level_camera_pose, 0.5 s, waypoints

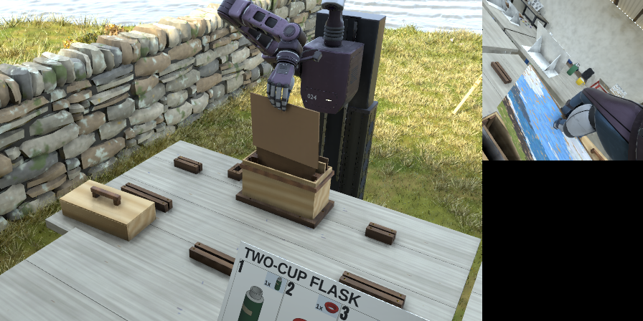R 122 535 1262, -4 100 -9, -35 -10 -93, 0, tips 14 37 104, 18 48 106, 4 43 105, -10 40 102, -22 39 91. Base. Camera 893, 0 49 87, 100 -1 0
R530634565496600491465490407000t500500500i500500500m500500500r500500500l500500500 B500500500

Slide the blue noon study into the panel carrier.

R531637567494599488474487404000t498538472i498470482m501485491r501497499
